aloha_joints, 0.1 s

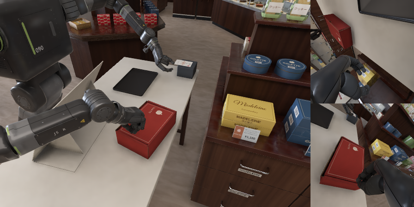R joints 56 47 -69 106 72 -51 -7, 447 -110 951, 1 5 -100, 52 86 5, 0, tips 15 44 123, 24 49 125, 5 48 124, -9 40 60, -21 40 54. L joints 103 83 -140 98 -5 12 -11, 467 441 945, 88 17 -44, 2 92 39, 35, tips 15 -22 124, 24 -72 125, 6 -72 125, -10 -40 67, -22 -39 60. Torso joints 388. Base. Camera 667 -560 1470, -22 75 -62, 96 29 1
[1.802, 1.445, -2.443, 1.717, -0.092, 0.211, -0.199, 0.36, 0.015, -0.022, 0.124, 0.024, -0.072, 0.125, 0.006, -0.072, 0.125, -0.010, -0.040, 0.067, -0.022, -0.039, 0.060, 0.977, 0.826, -1.204, 1.843, 1.264, -0.897, -0.116, 0.00, 0.015, 0.044, 0.123, 0.024, 0.049, 0.125, 0.005, 0.048, 0.124, -0.009, 0.040, 0.060, -0.021, 0.040, 0.054, 0.388, 0.000, 0.000, 0.000]

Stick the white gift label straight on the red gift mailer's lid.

[1.664, 1.482, -2.294, 1.644, -0.212, 0.289, -0.276, 0.37, 0.015, -0.022, 0.124, 0.024, -0.072, 0.125, 0.006, -0.072, 0.126, -0.010, -0.041, 0.066, -0.021, -0.039, 0.060, 0.967, 0.824, -1.194, 1.841, 1.260, -0.900, -0.120, 0.00, 0.018, 0.062, 0.115, 0.021, 0.040, 0.121, 0.005, 0.041, 0.120, -0.010, 0.041, 0.057, -0.021, 0.041, 0.052, 0.390, 0.000, 0.000, 0.000]
